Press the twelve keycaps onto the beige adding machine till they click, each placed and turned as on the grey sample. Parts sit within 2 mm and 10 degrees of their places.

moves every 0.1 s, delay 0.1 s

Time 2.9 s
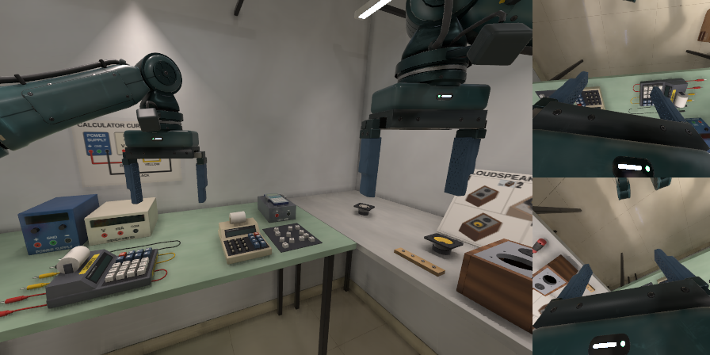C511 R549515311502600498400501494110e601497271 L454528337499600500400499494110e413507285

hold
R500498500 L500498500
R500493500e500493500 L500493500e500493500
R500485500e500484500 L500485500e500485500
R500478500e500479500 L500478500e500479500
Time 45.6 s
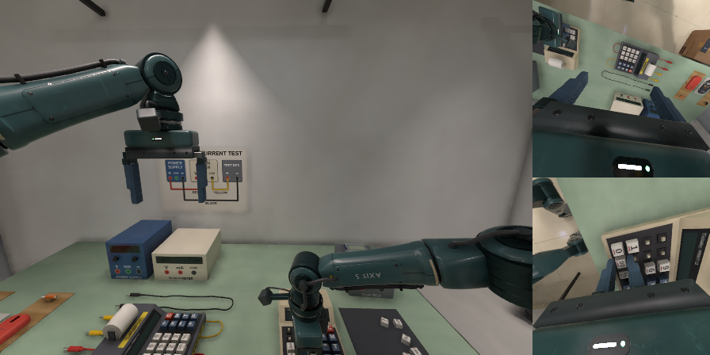C511 R519617335498600498502502600021e585539307 L454528337499600500400499494110e413507285

R500488501
R503479502501501500503
R514484506500504500500
R528494512500507500500
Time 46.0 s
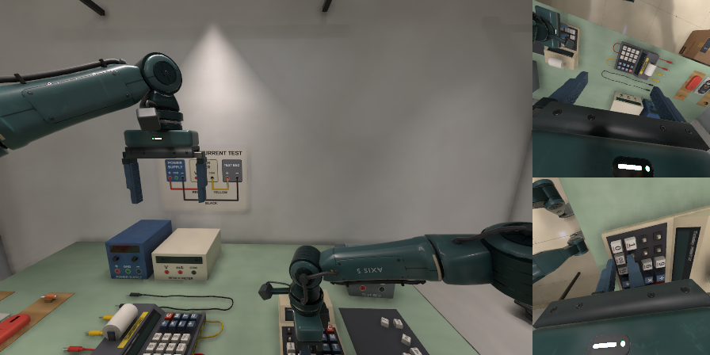C511 R520612335498600499502501600021e587537306 L454528337499600500400499494110e413507285

R545501520500510500500e526500487
R557503526500512500500e530502484
R561504527500514500500e529505484
R561506526500514500500e525507485
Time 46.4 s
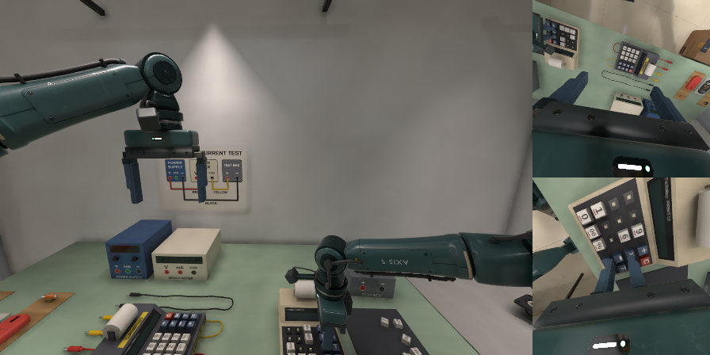C511 R537611343497600499516501599024e597537301 L454528337499600500400499494110e413507285

R561508527500514500500e519508488
R561509527500514499500
R558509526500514499500
R553508524500512500500
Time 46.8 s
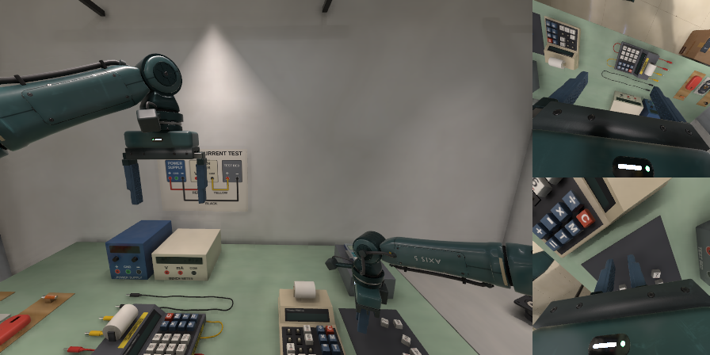C511 R563615355497600499536502593024e606541295 L454528337499600500400499494110e413507285

R542507519500509500500
R529506513501506499500
R514508507501503499500
R504510503
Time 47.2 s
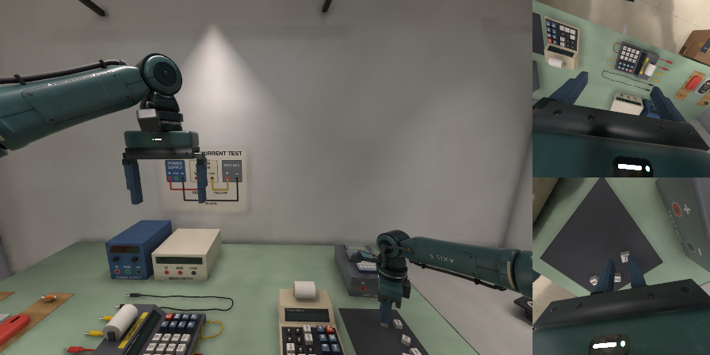C511 R581618363497600499549502587024e607544295 L454528337499600500400499494110e413507285

hold
R500503500
hold
R500500500
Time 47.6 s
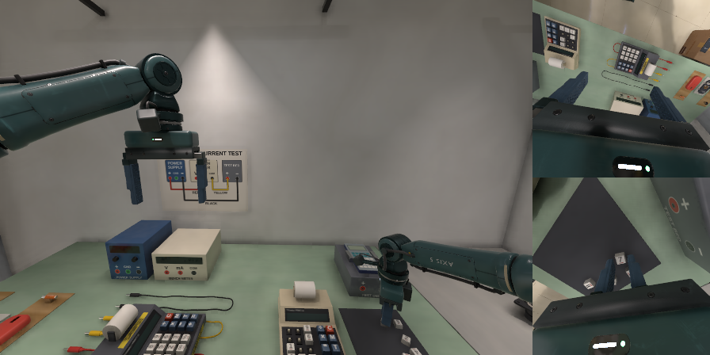C511 R582621364497600500550501587024e607546295 L454528337499600500400499494110e413507285

R499501500
R499505500500501500500
R499510500
R500509500
R500505500500500500485
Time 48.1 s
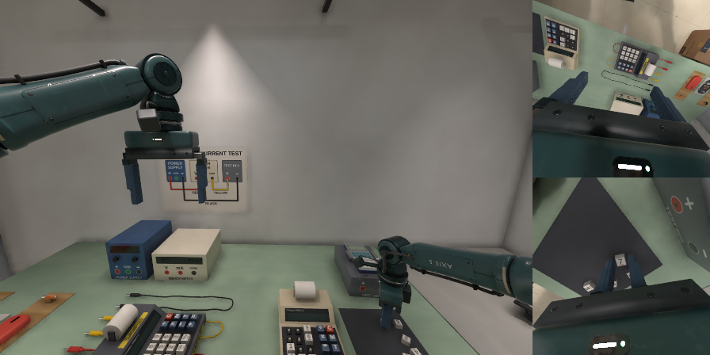C511 R582623364497600500550501586024e606547295 L454528337499600500400499494110e413507285

hold
hold
hold
R500498500
